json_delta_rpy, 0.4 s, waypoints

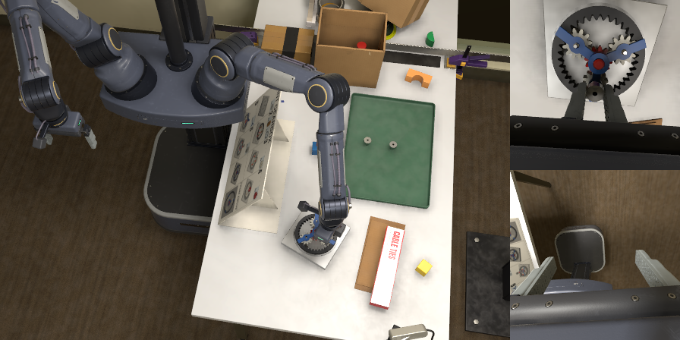R 409 -176 439, 0 0 -100, 0 -100 0, 110. L 455 526 65, 0 -1 -100, -92 40 0, 23. Base. Camera 1100 454 1792, -44 -9 -90, -13 99 -4

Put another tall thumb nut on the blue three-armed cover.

{"right": {"position": {"x": 0.2, "y": -0.5, "z": -0.2}, "rotation": {"roll": 0.0, "pitch": -0.1, "yaw": 0.0}}, "left": {"position": {"x": 0.2, "y": 0.1, "z": 0.7}, "rotation": {"roll": 0.0, "pitch": 0.0, "yaw": -0.1}, "grip": 0.30}, "base": {"forward": -0.2, "left": 0.3, "turn_left": 0.0}}
